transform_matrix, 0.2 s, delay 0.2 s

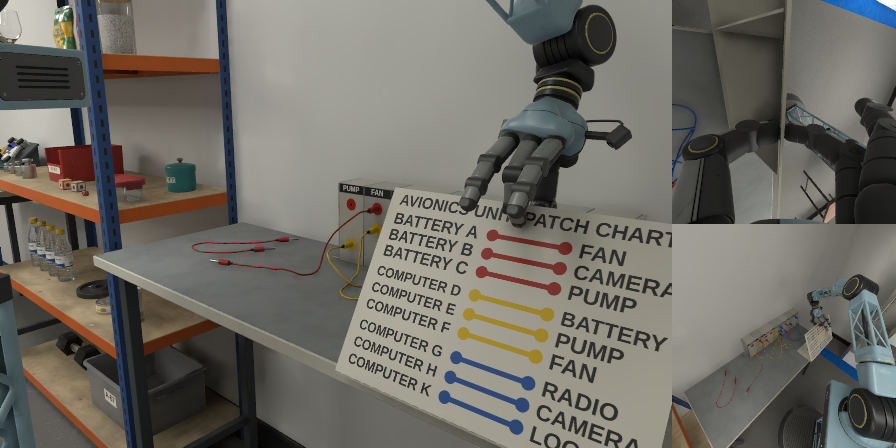R 255 -727 241, -46 20 -87, -79 35 50, 0, tips 0 -15 158, 30 94 176, 0 9 160, -30 95 176. Base. Camera -469 -713 412, 92 31 -24, 32 -95 -1
matrix: -0.400 -0.793 -0.459 0.255 -0.916 0.346 0.201 -0.727 0.000 0.501 -0.865 0.241; gripper: 0.000; thumb: 0.000 -0.015 0.158; index: 0.030 0.094 0.176; middle: 0.000 0.009 0.160; ring: -0.030 0.095 0.176
base: 0.000 0.000 0.000

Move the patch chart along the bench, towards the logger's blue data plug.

matrix: -0.400 -0.794 -0.458 0.254 -0.916 0.347 0.200 -0.727 0.000 0.500 -0.866 0.240; gripper: 0.028; thumb: 0.000 -0.030 0.158; index: 0.030 0.115 0.164; middle: 0.000 0.023 0.160; ring: -0.030 0.114 0.165
